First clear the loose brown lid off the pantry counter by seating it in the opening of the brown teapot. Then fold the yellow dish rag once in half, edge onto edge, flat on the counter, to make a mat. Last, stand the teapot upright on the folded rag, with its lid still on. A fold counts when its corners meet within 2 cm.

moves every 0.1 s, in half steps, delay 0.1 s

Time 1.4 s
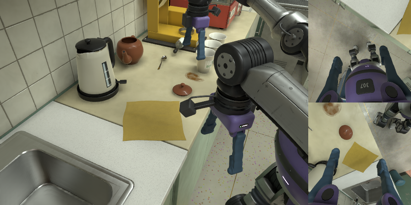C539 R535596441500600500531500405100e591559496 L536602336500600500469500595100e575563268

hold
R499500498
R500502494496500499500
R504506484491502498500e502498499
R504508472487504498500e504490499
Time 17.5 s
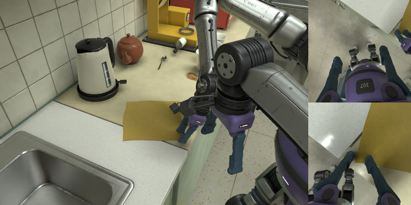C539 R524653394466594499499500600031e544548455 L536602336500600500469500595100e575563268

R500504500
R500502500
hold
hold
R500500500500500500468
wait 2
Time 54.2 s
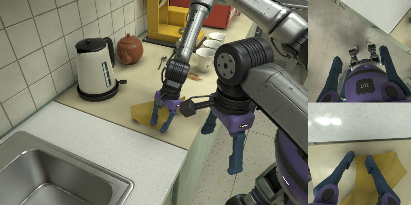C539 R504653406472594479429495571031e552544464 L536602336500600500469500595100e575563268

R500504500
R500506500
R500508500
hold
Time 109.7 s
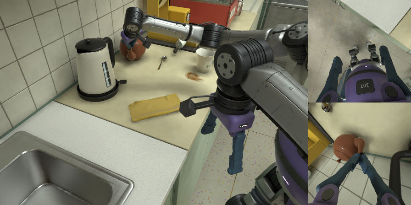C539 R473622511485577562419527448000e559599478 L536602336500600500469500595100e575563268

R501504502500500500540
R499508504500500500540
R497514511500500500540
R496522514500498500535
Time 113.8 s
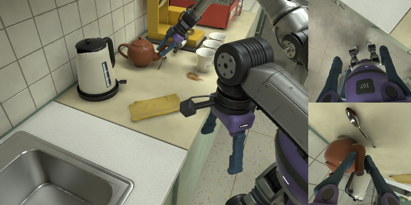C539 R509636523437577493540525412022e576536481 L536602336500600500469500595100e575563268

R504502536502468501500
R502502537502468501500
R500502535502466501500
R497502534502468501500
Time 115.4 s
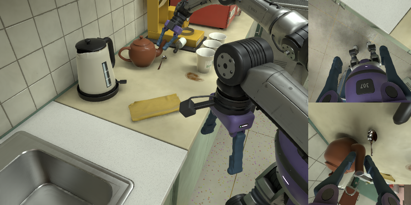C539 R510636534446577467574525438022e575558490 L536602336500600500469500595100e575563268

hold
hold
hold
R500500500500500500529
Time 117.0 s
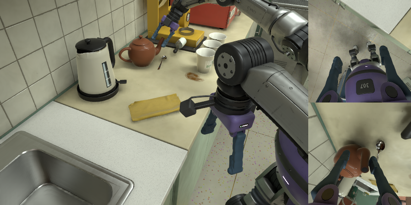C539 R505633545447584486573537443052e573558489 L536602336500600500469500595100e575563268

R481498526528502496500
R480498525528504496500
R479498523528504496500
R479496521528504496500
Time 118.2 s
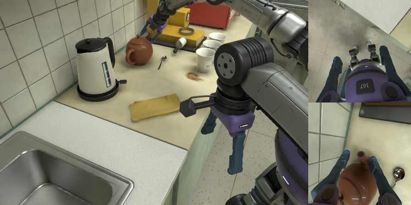C539 R492632556455581537575557466052e559553477 L536602336500600500469500595100e575563268

R498500501
hold
hold
R507494496
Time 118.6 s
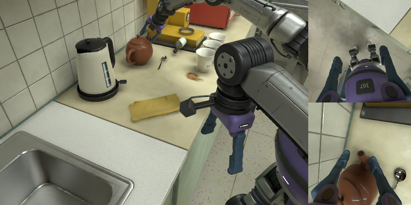C539 R491632556456581538575557466052e558553476 L536602336500600500469500595100e575563268

R521480488
R531460478
R536442473e522424475
R536442465506492498500e527420469
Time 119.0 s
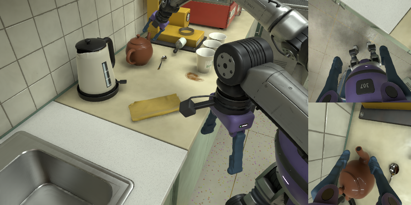C539 R497623552455581538575557466052e562540474 L536602336500600500469500595100e575563268

R532454453515482496500e538422472
R526474447525474493500e541436482
R518494447530468489500e542454494
R510508447532464487500
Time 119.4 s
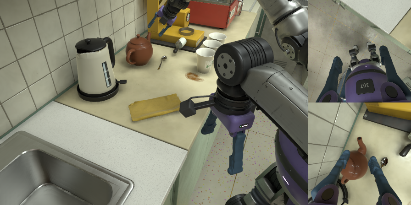C539 R503617541451576543582557491052e572526470 L536602336500600500469500595100e575563268

R507512446534464488500
R507510446536466488500
R505508446536466488500
R502510449535466486500
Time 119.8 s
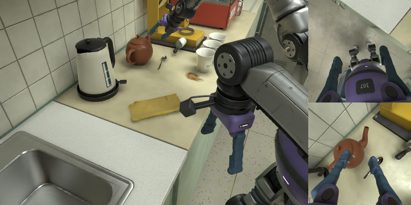C539 R505619529446569549584546528052e577522470 L536602336500600500469500595100e575563268

R499514452535468486500
R493516454537470485500
R487516456537470485500e464506477
R482520459537472483500e466512483
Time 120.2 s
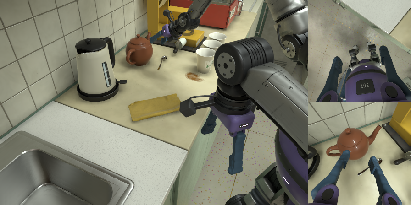C539 R503622519441560554578524558052e572522465 L536602336500600500469500595100e575563268

R479522462539474483500e466520489
R472522467541474482500e465524494
R468524468541474482500e462530497
R463524471541476482500e460536497
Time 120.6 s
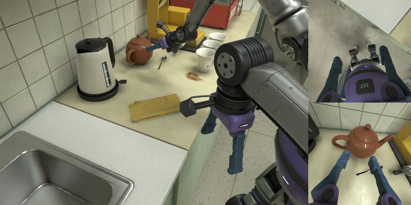C539 R497627511438551559566493575052e563527463 L536602336500600500469500595100e575563268

R459526472541476482500e460542497
R455528473541478482500e459546495
R454530476540480480500e458550493
R452528477542480480500e463550496
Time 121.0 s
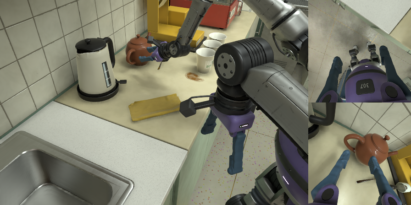C539 R488633505435542563549460577052e554537462 L536602336500600500469500595100e575563268

R454526476542480480500e465552495
R460524478535484484500e474542495
R472518483525490486500e484536501
R485510490514494492500e493522504
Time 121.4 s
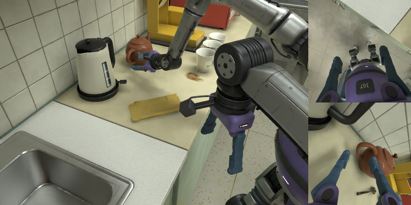C539 R479639501432533566534435568052e548547461 L536602336500600500469500595100e575563268

R493504498506496498500
R498500501
R500500500500500500500
hold
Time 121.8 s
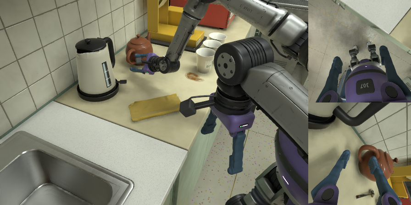C539 R478639501432532566532433567052e548548461 L536602336500600500469500595100e575563268

hold
R499502502500500500478e505502509
R495504506e509506518
R485508515e510520526
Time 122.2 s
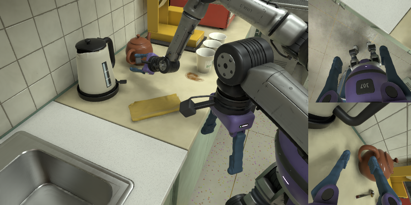C539 R478640501432532566532433567032e548549463 L536602336500600500469500595100e575563268

R476514524498498501500
R468516528
R468514528
R472514527
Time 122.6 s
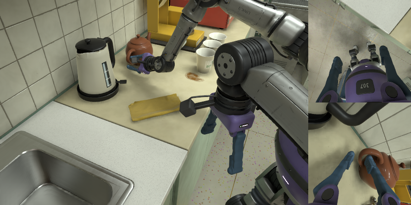C539 R471643507431533565532433567030e548555465 L536602336500600500469500595100e575563268

R478512523
R485506513
R495502504
hold
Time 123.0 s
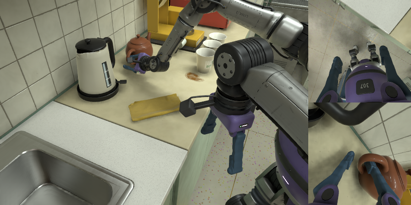C539 R468644510431533565532433567030e547558465 L536602336500600500469500595100e575563268

hold
R500500500500500500470
hold
hold
hold
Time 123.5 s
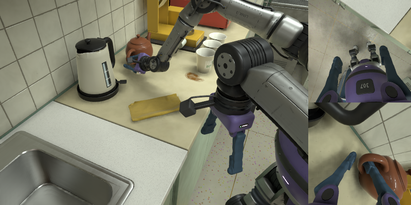C539 R468644511431532565532433567009e547558465 L536602336500600500469500595100e575563268

R499500496
R497490497503498495500
R496478499506494492500
R492466500508490493500
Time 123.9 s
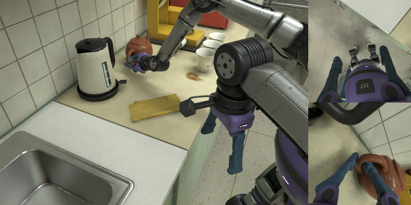C539 R468643511432533565530431566008e547556465 L536602336500600500469500595100e575563268

R490462501507488496500
R491460505510490497500
R492466502510492497500
R496476499509494495500
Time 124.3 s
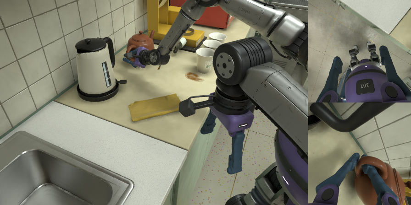C539 R466637511427533560523429567003e550552467 L536602336500600500469500595100e575563268

R500486500511498495500
hold
R501494498509500495500
hold
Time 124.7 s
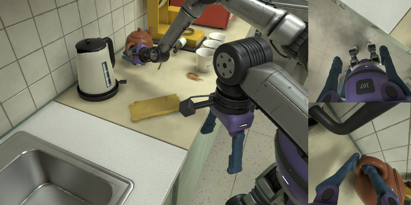C539 R465635511427532560522428566003e550551466 L536602336500600500469500595100e575563268

hold
R504494499507500496500
hold
R502494493507498496500
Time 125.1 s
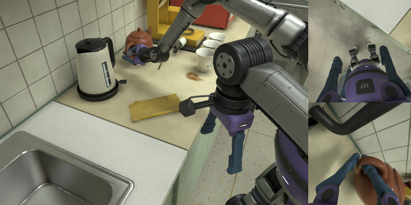C539 R466635511427532560521427565003e550551466 L536602336500600500469500595100e575563268

R500496485507492496500
R502496477507486494500
R506496469507480494500
R508496462507478496500
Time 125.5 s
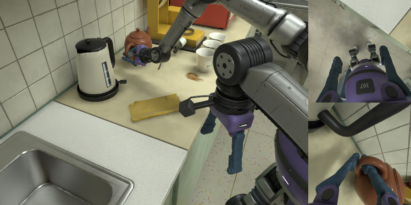C539 R465635508423533554515427566003e552549468 L535602336500600500469500595100e575563268

R511498457507476496500
R518498453507476496500
R523498450509474495500
R530498446509474495500
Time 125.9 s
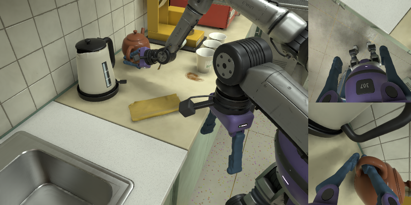C539 R468636498414534539501426567003e557547472 L535602336500600500469500595100e575563268

R537496441507476496500e520486511
R543494440506478498500e517484508
R547494439506482498500e508486498
R547494439506486500500e502484491
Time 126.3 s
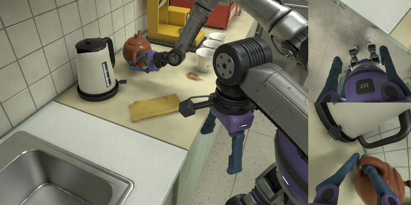C539 R477636485409535523488426566003e562544475 L535602336500600500469500595100e575563268

R547494439506488500500e499486490
R545494439506490500500e497490488
R545494439508492498500e493490483
R542496438508494498500e489496482
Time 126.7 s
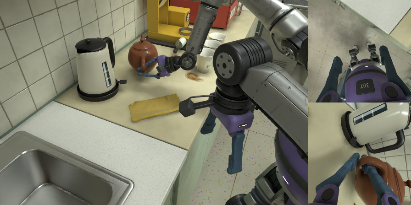C539 R487636471408535516483426565003e562541474 L536602336500600500469500595100e575563268

R539494435e485500484
R539496433e482504482
R534496432e480510483
R530496431506500500500e475514480
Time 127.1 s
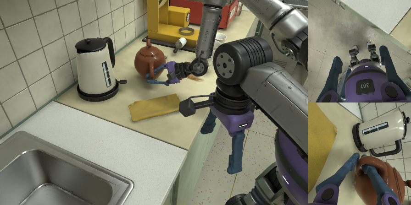C539 R495636457408536515481426564003e560541472 L536602336500600500469500595100e575563268

R526494430e471518477
R521496427506502500500e469522478
R516496427506504500500e461526467
R512498426506504500500e454526457
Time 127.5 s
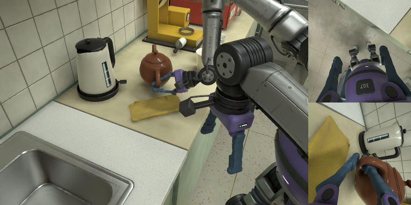C539 R500636441408535517483426565003e553546468 L536602336500600500469500595100e575563268

R506498426506504500500e452524447
R502502427e451522439
R496502428506502500500e454520434
R491500434506504500500e462522442
